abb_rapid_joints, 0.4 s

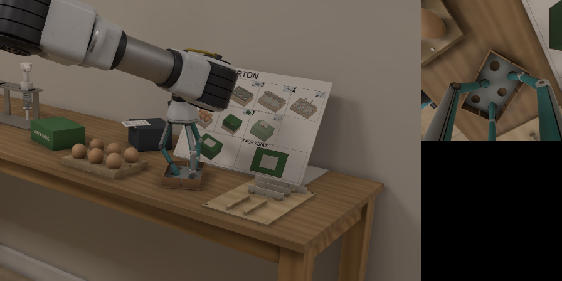R joints 69 32 -79 88 69 -88 121, 637 -155 15, 2 -2 -100, 40 -92 2, 58, tips 0 -10 199, 39 24 200, -43 26 200. Torso joints 373. Base. Camera -710 -970 553, 85 46 -27, 49 -87 5
MoveAbsJ [68.5,32.2,-79.4,88.3,69.2,-87.7,121.1], vmax, fine, tool0;
g_MoveTo 58.2;
Set_thumb [0.0,-10.0,199.3];
Set_index [39.3,24.0,199.8];
Set_middle [-43.2,26.0,199.5];
Set_torso [373.0];
Set_base [0.0,0.0,0.0];

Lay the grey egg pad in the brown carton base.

g_MoveTo 72.3;
Set_thumb [0.0,-13.0,198.3];
Set_index [47.3,28.0,199.8];
Set_middle [-51.7,30.3,199.6];
